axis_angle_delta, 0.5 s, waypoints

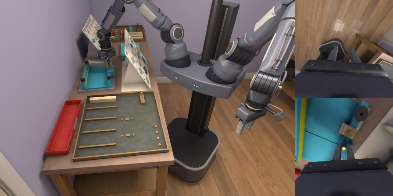R 301 -545 79, -1 0 -100, -98 20 0, 16. L 378 370 141, 0 0 -100, 91 -42 0, 39. Base. Camera 1025 400 713, -61 -50 -62, -64 77 0

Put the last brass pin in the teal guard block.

right position: 0.1 0.1 2.3; rotation: 0.06 0.27 -0.96 0.5; gripper: 2.6
left rotation: -0.21 -0.05 0.98 0.1
base: 0.0 0.0 0.0
